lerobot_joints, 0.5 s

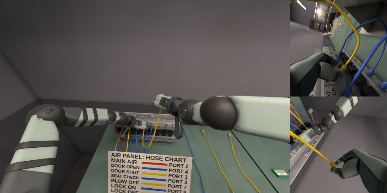R joints 157 25 55 124 35 14 -70, 501 -36 1301, 73 -19 -66, 37 92 14, 2, tips 14 29 104, 14 51 105, 6 38 52, -9 37 47. L joints 112 31 40 97 1 -13 -111, 551 66 1030, 37 -11 -92, 0 99 -12, 2, tips 14 -30 105, 13 -52 105, 6 -38 53, -9 -36 47. Torso joints 847. Base. Camera 142 10 1598, 81 9 -58, 11 -99 0
{"right_j1.pos": 156.5, "right_j2.pos": 24.5, "right_j3.pos": 54.5, "right_j4.pos": 124.1, "right_j5.pos": 34.6, "right_j6.pos": 14.3, "right_j7.pos": -69.6, "right_grip.pos": 3, "right_thumb_x.pos": 13.8, "right_thumb_y.pos": 29.4, "right_thumb_z.pos": 104.4, "right_index_x.pos": 13.8, "right_index_y.pos": 50.7, "right_index_z.pos": 105.2, "right_middle_x.pos": 5.8, "right_middle_y.pos": 38.0, "right_middle_z.pos": 52.2, "right_ring_x.pos": -8.5, "right_ring_y.pos": 36.6, "right_ring_z.pos": 47.0, "left_j1.pos": 112.4, "left_j2.pos": 31.0, "left_j3.pos": 40.4, "left_j4.pos": 96.7, "left_j5.pos": 0.7, "left_j6.pos": -12.7, "left_j7.pos": -111.2, "left_grip.pos": 2, "left_thumb_x.pos": 13.8, "left_thumb_y.pos": -30.3, "left_thumb_z.pos": 104.6, "left_index_x.pos": 13.4, "left_index_y.pos": -51.6, "left_index_z.pos": 105.1, "left_middle_x.pos": 5.8, "left_middle_y.pos": -38.2, "left_middle_z.pos": 52.8, "left_ring_x.pos": -9.1, "left_ring_y.pos": -36.0, "left_ring_z.pos": 47.0, "t1.pos": 847.4, "forward.pos": 0.0, "left.pos": 0.0, "turn_left.pos": 0.0}

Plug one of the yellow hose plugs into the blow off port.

{"right_j1.pos": 156.5, "right_j2.pos": 24.5, "right_j3.pos": 54.5, "right_j4.pos": 124.0, "right_j5.pos": 34.6, "right_j6.pos": 14.3, "right_j7.pos": -69.6, "right_grip.pos": 0, "right_thumb_x.pos": 15.0, "right_thumb_y.pos": 39.5, "right_thumb_z.pos": 101.4, "right_index_x.pos": 15.1, "right_index_y.pos": 40.6, "right_index_z.pos": 101.9, "right_middle_x.pos": 5.8, "right_middle_y.pos": 37.5, "right_middle_z.pos": 52.5, "right_ring_x.pos": -8.5, "right_ring_y.pos": 36.2, "right_ring_z.pos": 46.9, "left_j1.pos": 113.4, "left_j2.pos": 31.9, "left_j3.pos": 39.4, "left_j4.pos": 100.4, "left_j5.pos": -1.0, "left_j6.pos": -6.2, "left_j7.pos": -115.2, "left_grip.pos": 0, "left_thumb_x.pos": 14.7, "left_thumb_y.pos": -41.2, "left_thumb_z.pos": 101.2, "left_index_x.pos": 14.8, "left_index_y.pos": -41.4, "left_index_z.pos": 101.7, "left_middle_x.pos": 5.8, "left_middle_y.pos": -37.7, "left_middle_z.pos": 53.4, "left_ring_x.pos": -9.1, "left_ring_y.pos": -36.0, "left_ring_z.pos": 47.0, "t1.pos": 847.4, "forward.pos": 0.1, "left.pos": -0.2, "turn_left.pos": 0.0}
